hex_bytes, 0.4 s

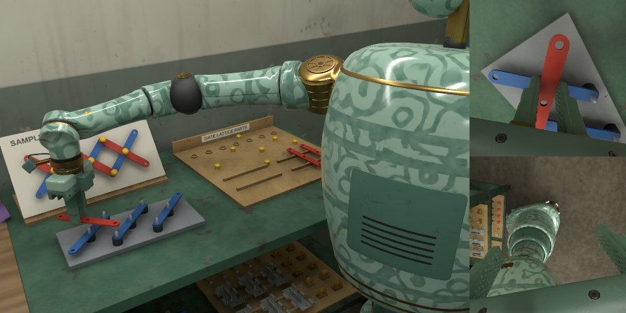R 704 296 907, 0 100 0, 82 0 -57, 110. L -373 551 875, 1 100 0, 25 0 97, 19. Base. Camera 628, -1 42 91, 100 3 0

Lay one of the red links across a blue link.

80080080080080080000080B7F488F800800800DE5800800800
